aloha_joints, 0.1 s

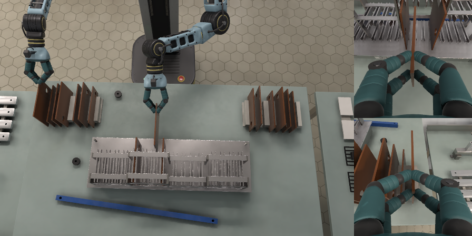R joints -24 44 27 119 44 -50 97, 499 -452 148, 83 -5 -56, -5 -100 2, 0, tips 19 -7 127, 19 3 126, -19 8 127, -19 -7 127. L joints 44 8 -52 91 -5 -79 143, 628 19 174, 82 2 -57, 0 -100 -2, 0, tips 18 7 130, 19 -7 130, -19 -8 130, -19 7 130. Torso joints 755. Base. Camera 1012 101 1243, -31 0 -95, 0 100 -1
[0.772, 0.136, -0.911, 1.588, -0.080, -1.376, 2.488, 0.00, 0.018, 0.007, 0.130, 0.019, -0.007, 0.130, -0.019, -0.008, 0.130, -0.019, 0.007, 0.130, -0.411, 0.763, 0.470, 2.080, 0.763, -0.869, 1.689, 0.00, 0.019, -0.007, 0.127, 0.019, 0.003, 0.126, -0.019, 0.008, 0.127, -0.019, -0.007, 0.127, 0.755, 0.000, 0.000, 0.000]

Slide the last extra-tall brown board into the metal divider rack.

[0.848, 0.086, -0.903, 1.405, -0.046, -1.277, 2.475, 0.00, 0.018, -0.014, 0.118, 0.019, 0.028, 0.103, -0.019, 0.028, 0.103, -0.019, -0.027, 0.104, -0.393, 0.757, 0.423, 2.031, 0.747, -0.835, 1.677, 0.00, 0.019, 0.001, 0.124, 0.019, -0.008, 0.120, -0.019, -0.009, 0.119, -0.019, 0.009, 0.119, 0.755, 0.000, 0.000, 0.000]
